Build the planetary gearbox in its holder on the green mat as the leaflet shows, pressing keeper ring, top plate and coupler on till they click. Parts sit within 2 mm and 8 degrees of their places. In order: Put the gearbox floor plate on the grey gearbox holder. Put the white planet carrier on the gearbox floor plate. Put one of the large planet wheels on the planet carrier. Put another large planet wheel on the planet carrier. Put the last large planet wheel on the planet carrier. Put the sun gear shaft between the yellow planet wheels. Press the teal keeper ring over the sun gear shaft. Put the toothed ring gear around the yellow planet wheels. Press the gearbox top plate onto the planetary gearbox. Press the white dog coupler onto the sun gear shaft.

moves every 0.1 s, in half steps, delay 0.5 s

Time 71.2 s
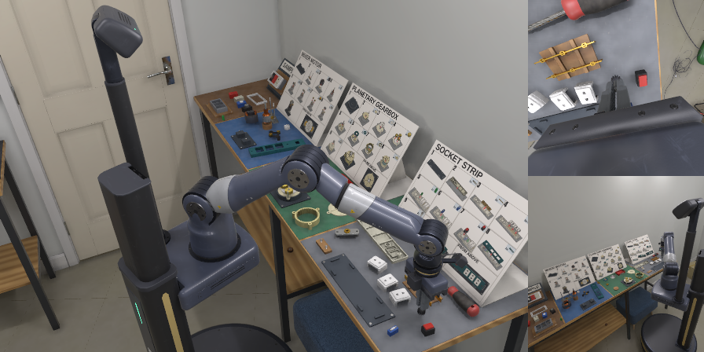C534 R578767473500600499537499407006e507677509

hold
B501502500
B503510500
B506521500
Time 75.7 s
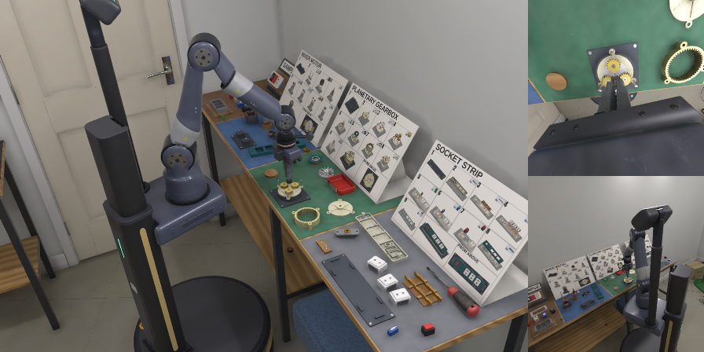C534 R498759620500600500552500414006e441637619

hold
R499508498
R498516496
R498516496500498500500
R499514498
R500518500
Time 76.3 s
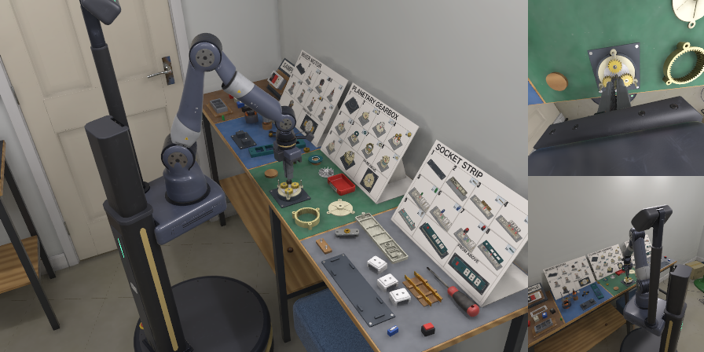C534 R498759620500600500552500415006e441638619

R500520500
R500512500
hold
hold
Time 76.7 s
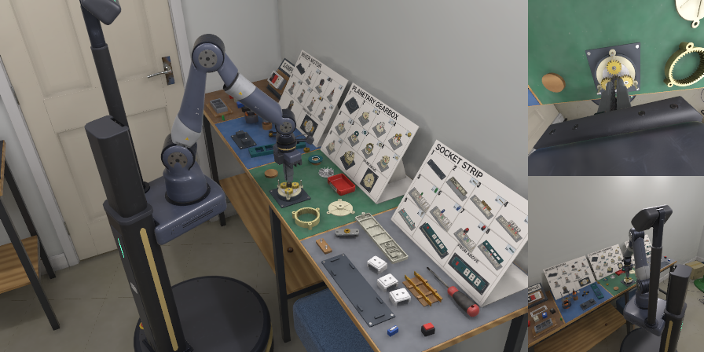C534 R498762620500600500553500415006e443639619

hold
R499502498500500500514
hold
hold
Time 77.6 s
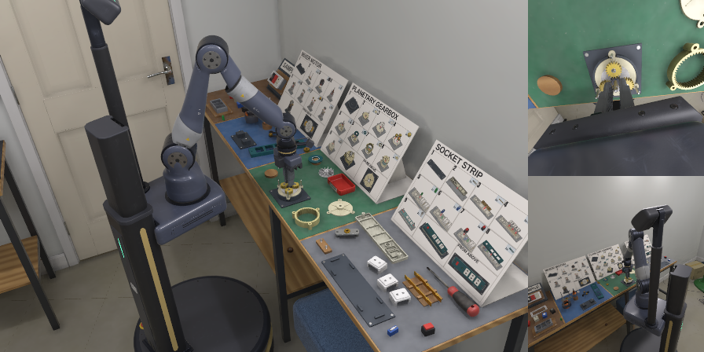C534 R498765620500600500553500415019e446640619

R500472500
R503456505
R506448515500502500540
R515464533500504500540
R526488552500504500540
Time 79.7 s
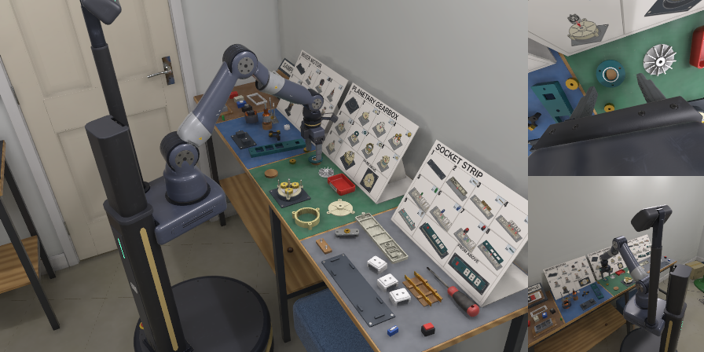C534 R525769673500600499538499407074e465658645

hold
hold
hold
R498498496
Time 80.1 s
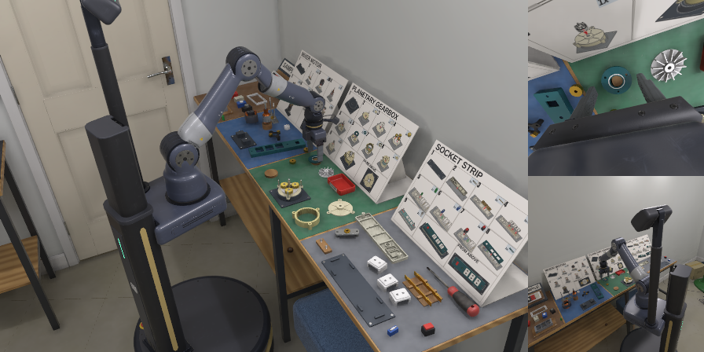C534 R526772675500600500537500407074e466660647

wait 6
R500502500500510500500
R502506499501518502500
R502512499501520502500
R499516498500518500500
R499514498
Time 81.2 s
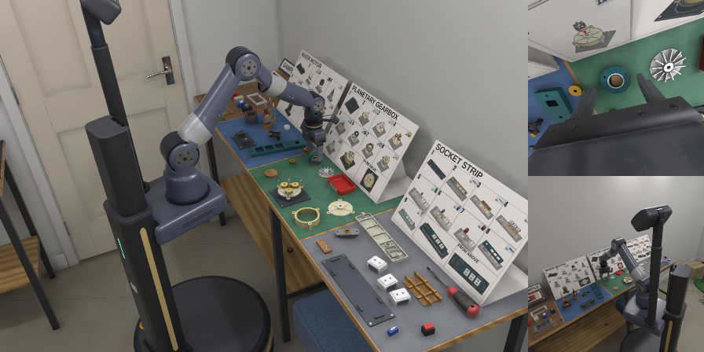C534 R526772674501600500537500407074e466660646

R499508498
R500504500
hold
hold
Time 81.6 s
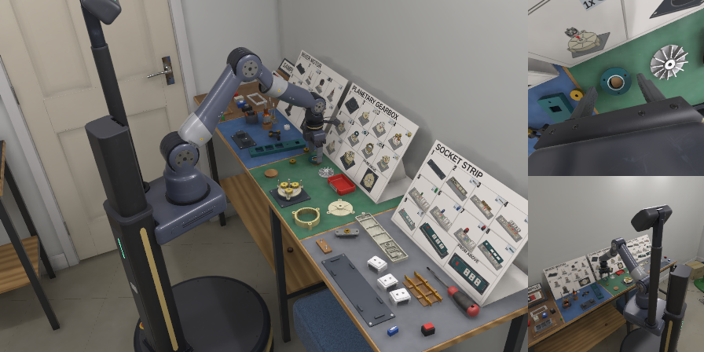C534 R526774674500600500527500404074e467661647

R499498498500500500460
R499498498500500500460
R499498498500500500460
R499498498500500500460
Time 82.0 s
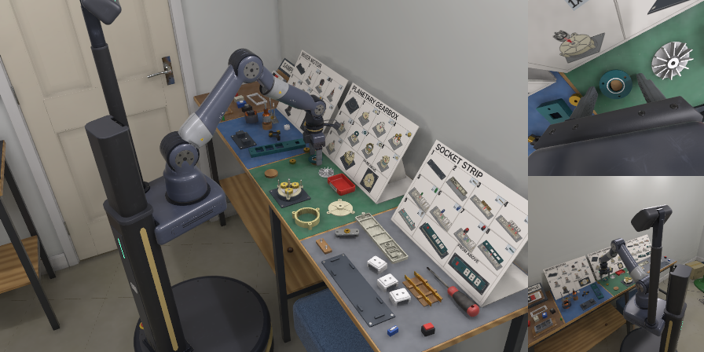C534 R526776674500600500523500403074e468662647

R499498498500500500460
R497498499500500500490
R497498499500500500490
R499498498500500500490
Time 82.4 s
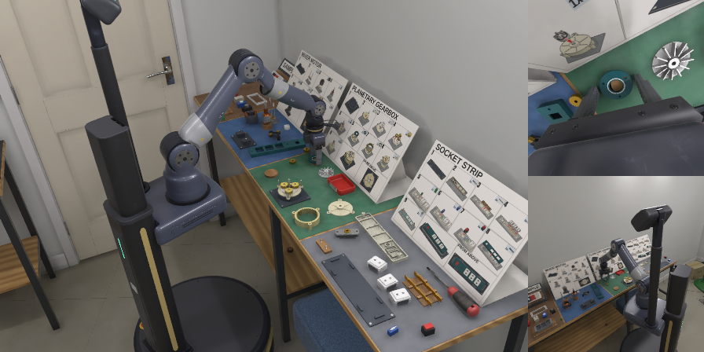C534 R526776674500600500523500403063e468662647

hold
hold
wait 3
R497484499502502499500
R494470494502504499500
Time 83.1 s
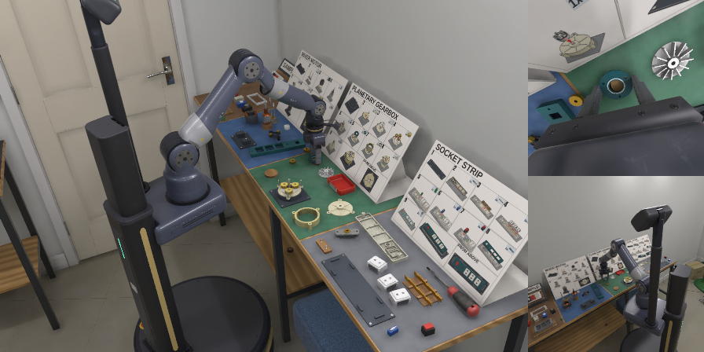C534 R526776674500600500523500403056e468662647

R486458474500510500500
R476454452498520501500
R463456429500532500500
R454466411500542500500
R449472402500546500500
R450474400498544501500
R451474402498544501500
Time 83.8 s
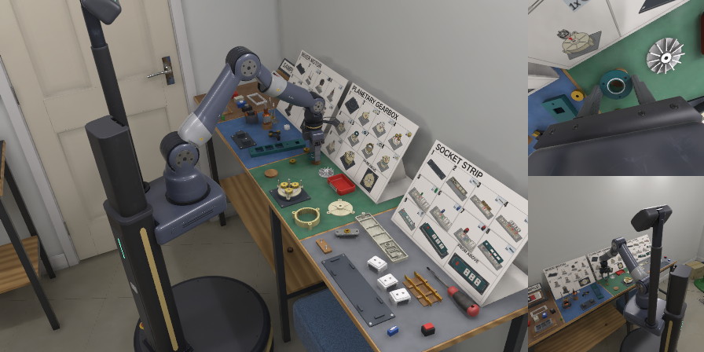C534 R525771672500600500520500402056e465658645

R450472404498546501500
R450472404500544500500
R452476408500542500500
R461484421499536503500
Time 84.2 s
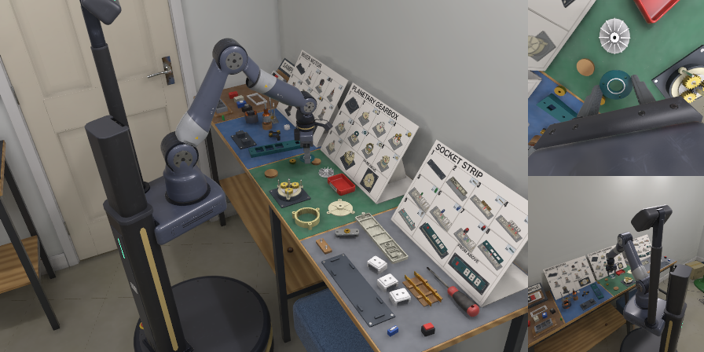C534 R516763655501600501491501400056e456647634

R471496443499526503500
R484512466498516501500
R492522486
R498518496
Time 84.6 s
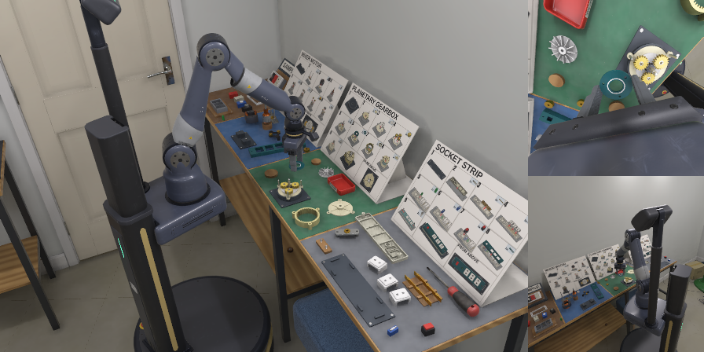C534 R505757634501600501458501409056e444639624

hold
hold
hold
R500498500500502500500
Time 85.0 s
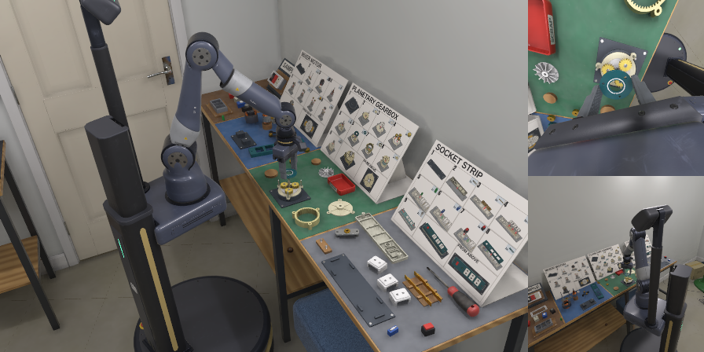C534 R498756621500600500440500420056e439637619

hold
hold
hold
hold
hold
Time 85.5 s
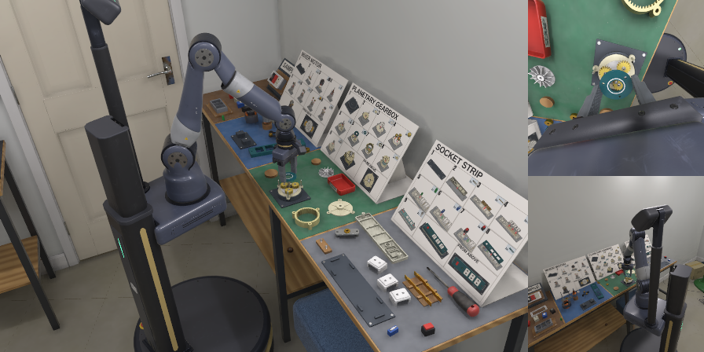C534 R498759620500600500440500420056e441637619

hold
R500500500
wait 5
R500514500
R499528498
R499534498
R501530497
R499524498
R499516498
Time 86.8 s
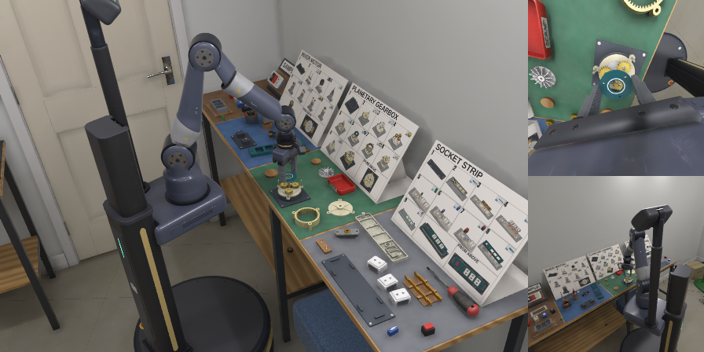C534 R498759620500600500439500421056e441637619

R498512501
R498510501
hold
R500506500
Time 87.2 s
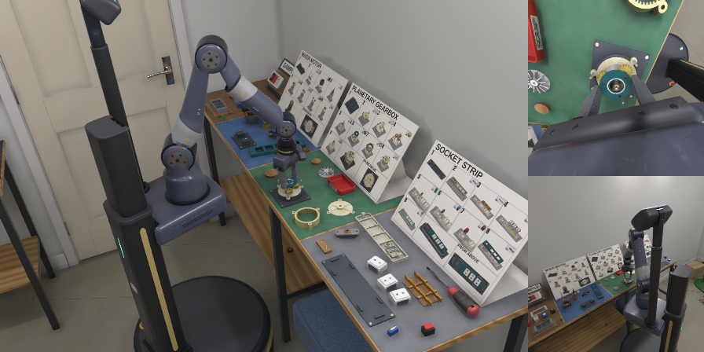C534 R498765620500600500439500421056e446640619

hold
hold
R500500500
R500494500
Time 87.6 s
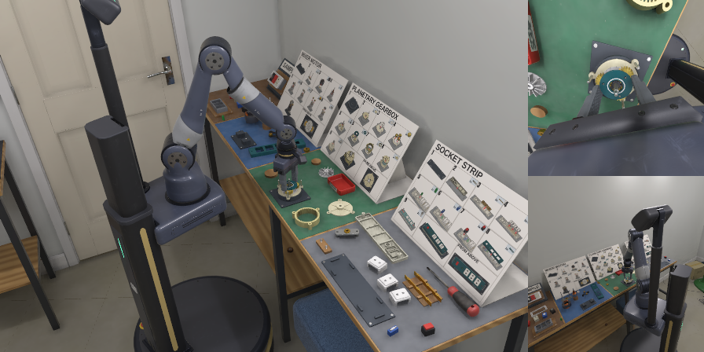C534 R498768620500600500439500421056e448641619

hold
hold
hold
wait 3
R499502498
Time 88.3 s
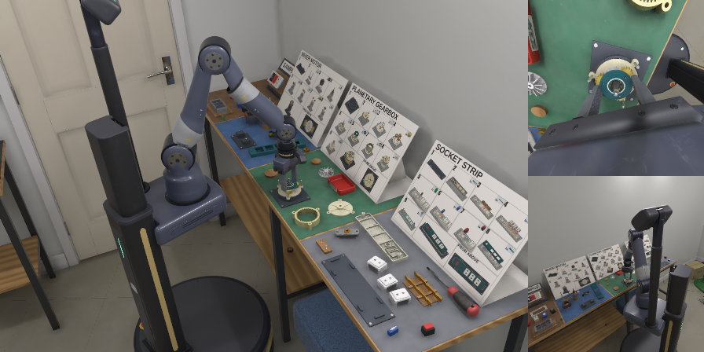C534 R498767620500600500439500421056e448641619

R499504498
hold
R500500500500500500514
R500500500500500500510
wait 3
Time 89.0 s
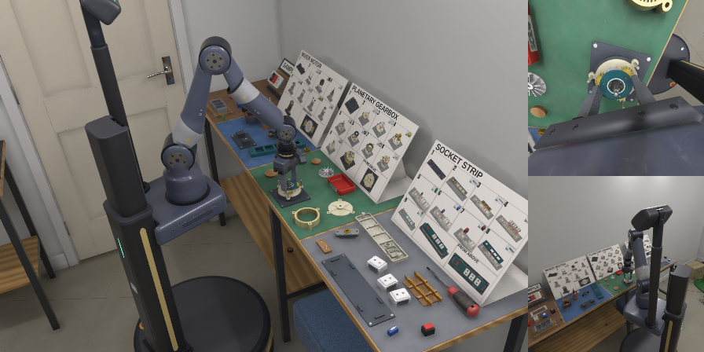C534 R498768620500600500439500421056e448641619

hold
R499486498
R501472493500498500500
R509468475500494500500
R517474452500490500536
R526488427500486500500
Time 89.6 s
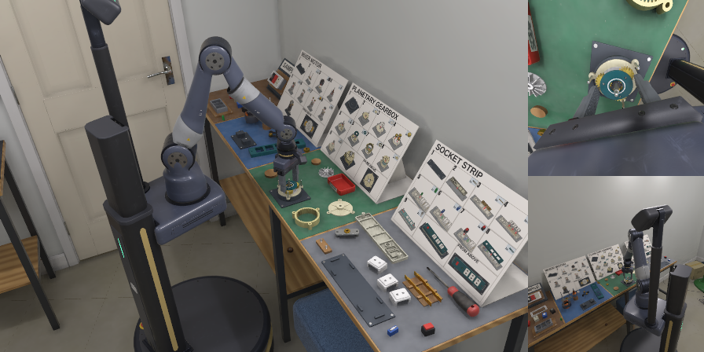C534 R498768620500600500439500421066e448641619

R534504408500482500500
R537512398499480498500
R537514398499480498500
R531518410499484498500
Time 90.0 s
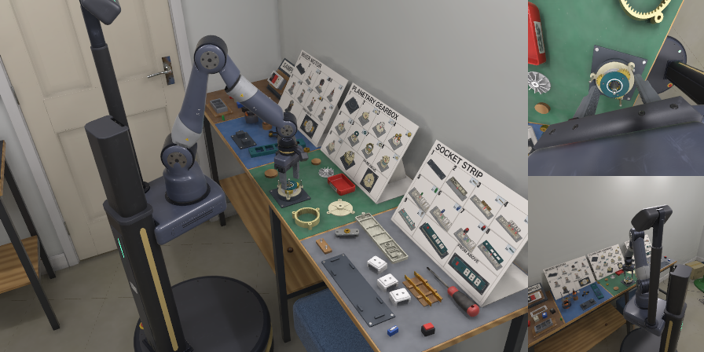C534 R499763616500600500442500419066e445639618

R523522430498488501500
R515526460498492501500
R507528483
R500518496
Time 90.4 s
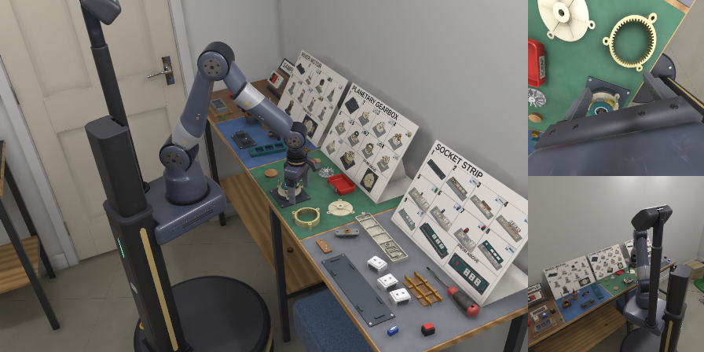C534 R506763596500600500453500412099e449642609

R500506500499500498500
hold
hold
R498498501
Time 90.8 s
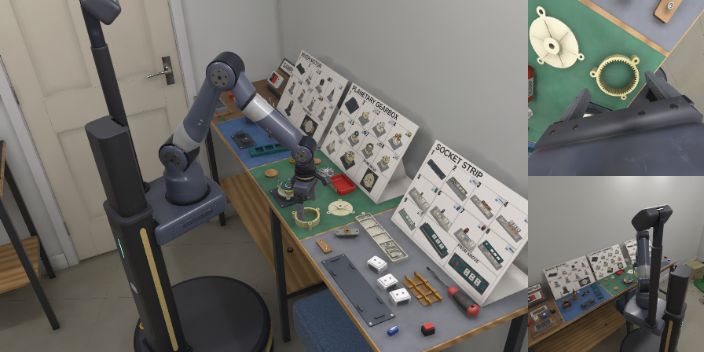C534 R511769583500600500461500408102e456647601

hold
R498498501
R498498501
hold
hold
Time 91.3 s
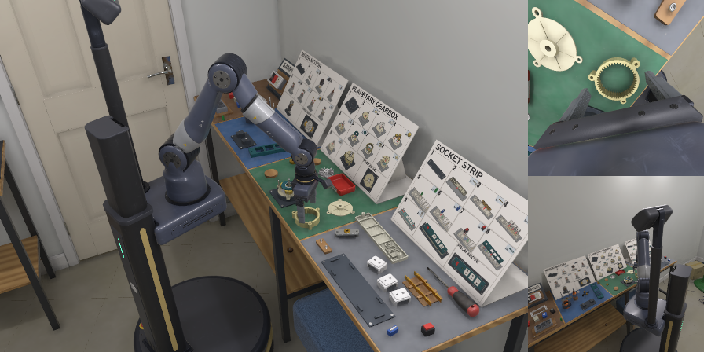C534 R511770583500600500461500408102e458648601

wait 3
R498510501
R497522499
R497528499
R497524499
R498518501
R500508500
R500504500
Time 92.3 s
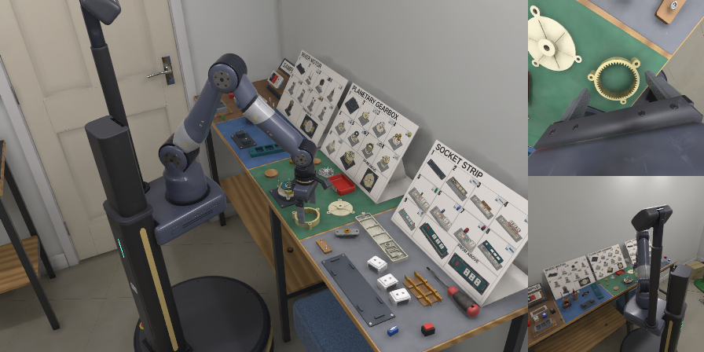C534 R511772583500600500461500408102e458649601

hold
hold
R498498501500498500460
R498498501500498500460
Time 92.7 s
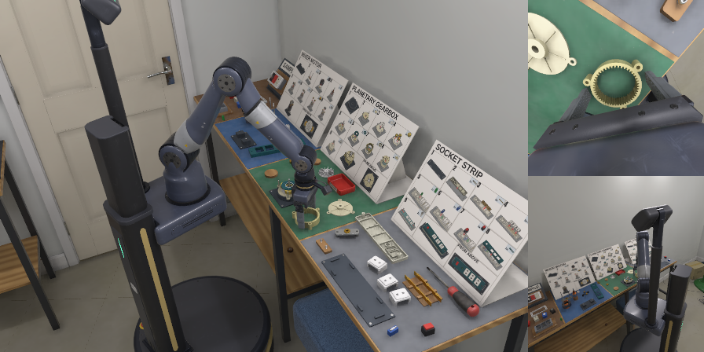C534 R510777583500600500461500408102e461651599

R500498500500500500460
R500500500500500500460
R498500501500500500490
R498500501500500500490
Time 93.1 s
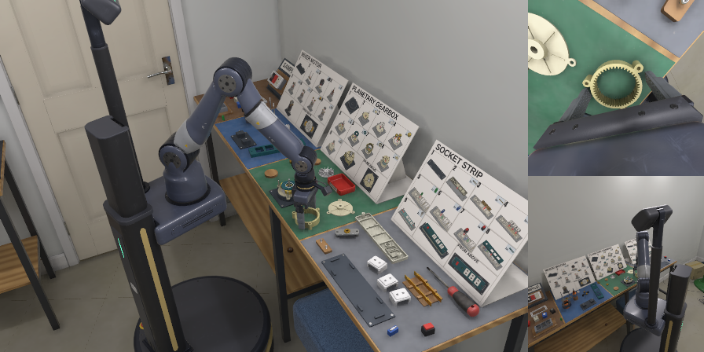C534 R511777583500600500461500408100e461651599

R498500501500500500490
hold
hold
hold
hold
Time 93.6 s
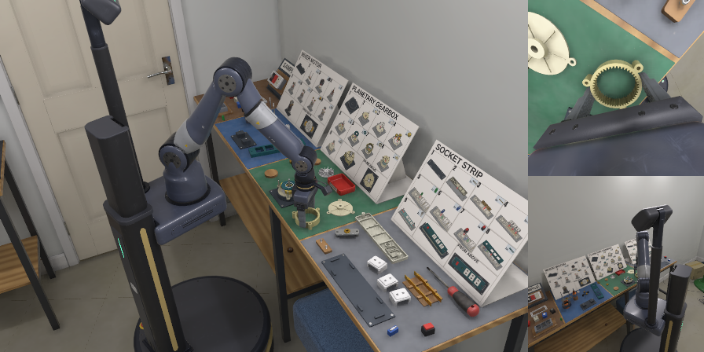C534 R510777583500600500462500408083e461651599

hold
hold
R500500500
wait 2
R500488500
R499472503
R494448515500504500500
R487432530500506500500
R480430554500510500500
R471442575500516500500
R467452589501518502500
R466460592501518502500
